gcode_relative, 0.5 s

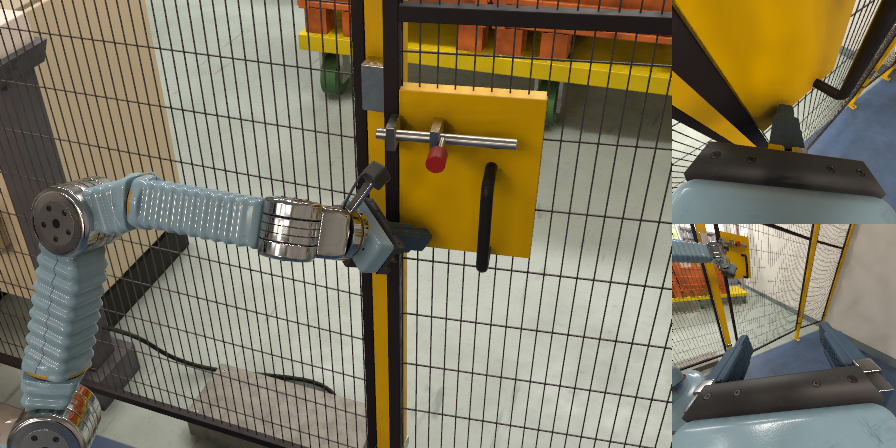R 350 -299 975, 61 79 -7, 77 -58 27, 94. L 530 493 955, 49 74 -47, 73 -64 -25, 0. Camera 800 -362 1621, -34 74 -58, 92 39 -5

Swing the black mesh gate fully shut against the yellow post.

T1 G91 G1 X0.1 Y0.4 Z0.0
T2 G91 G1 X-6.9 Y78.2 Z-0.2 A-1.3 B-2.0 C0.0 S0.4
